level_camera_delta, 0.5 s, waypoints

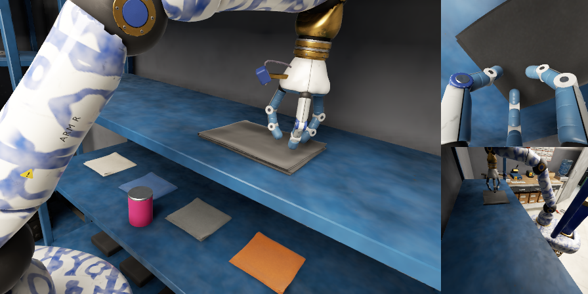R 159 170 490, -1 100 0, 14 0 99, 39, tips 0 -28 147, 24 14 147, -24 14 146. Camera 1424, 4 39 92, 100 -10 0

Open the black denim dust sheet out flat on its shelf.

R508509495500500500501t500499500i501500500m499500500
